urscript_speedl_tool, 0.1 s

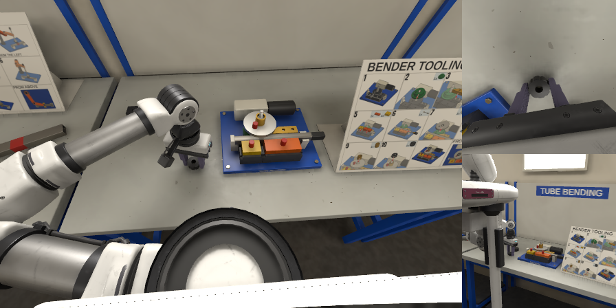R -110 495 302, -2 100 0, -98 -2 20, 39. Base. Head -4 56. Camera 513, 0 83 56, 100 0 0

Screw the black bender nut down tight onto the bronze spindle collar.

speedl(in_tool([-0.007, -0.007, -0.115, 0.01, 0.00, -0.04]), a=5)
rq_move(195)
set_base([0.000, 0.000, 0.00])
set_head([0.00, 0.00])
